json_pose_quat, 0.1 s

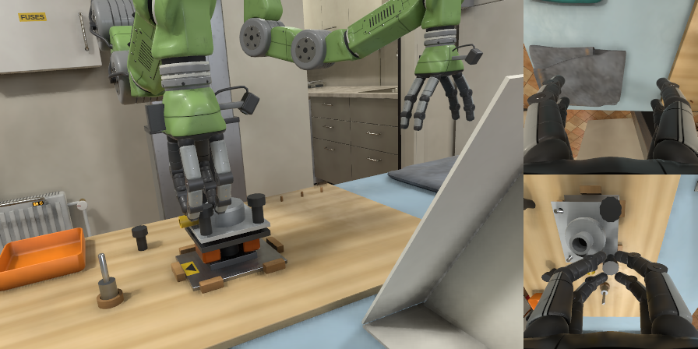R 610 -174 122, 0 0 -100, 100 2 0, 11, tips 19 -13 147, 18 13 146, -18 14 147, -18 -13 147. L 478 386 153, 0 0 -100, 0 -100 0, 126, tips 18 74 147, 18 -74 147, -18 -74 147, -18 74 147. Base. Camera 1091 -290 280, -89 38 -25, 41 91 -9
{"right": {"position": [0.610, -0.174, 0.122], "rotation": [0.000, 0.698, 0.716, -0.001], "gripper": 0.011, "thumb": [0.019, -0.013, 0.147], "index": [0.018, 0.013, 0.146], "middle": [-0.018, 0.014, 0.147], "ring": [-0.018, -0.013, 0.147]}, "left": {"position": [0.478, 0.386, 0.153], "rotation": [0.000, 1.000, 0.000, -0.001], "gripper": 0.126, "thumb": [0.018, 0.074, 0.147], "index": [0.018, -0.074, 0.147], "middle": [-0.018, -0.074, 0.147], "ring": [-0.018, 0.074, 0.147]}, "base": [0.000, 0.000, 0.000]}

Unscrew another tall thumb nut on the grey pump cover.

{"right": {"position": [0.610, -0.175, 0.117], "rotation": [0.000, 0.851, 0.526, -0.001], "thumb": [0.019, -0.014, 0.147], "index": [0.018, 0.014, 0.147], "middle": [-0.018, 0.013, 0.147]}}
